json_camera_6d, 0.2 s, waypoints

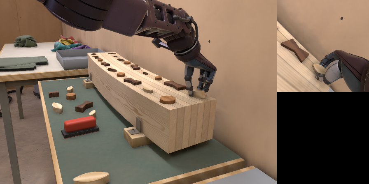R 158 -2 684, -1 95 30, 86 -15 49, 19, tips 14 22 104, 20 54 105, 5 54 105, -9 36 47, -18 35 43. Base. Camera 1126, 1 -95 -31
{"arm": {"position": [0.158, -0.002, 0.684], "rotation": [-0.512, -0.260, 0.819, 0.859, -0.148, 0.490], "gripper": 0.019, "thumb": [0.014, 0.022, 0.104], "index": [0.020, 0.054, 0.105], "middle": [0.005, 0.054, 0.105], "ring": [-0.009, 0.036, 0.047], "little": [-0.018, 0.035, 0.043]}, "base": [0.000, 0.000, 0.000]}

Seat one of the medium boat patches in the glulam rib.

{"arm": {"position": [0.158, -0.001, 0.683], "rotation": [-0.503, -0.260, 0.825, 0.864, -0.145, 0.481], "gripper": 0.021, "thumb": [0.014, 0.020, 0.104], "index": [0.020, 0.056, 0.106], "middle": [0.005, 0.056, 0.105], "ring": [-0.009, 0.036, 0.047], "little": [-0.018, 0.035, 0.043]}, "base": [0.000, 0.000, 0.000]}
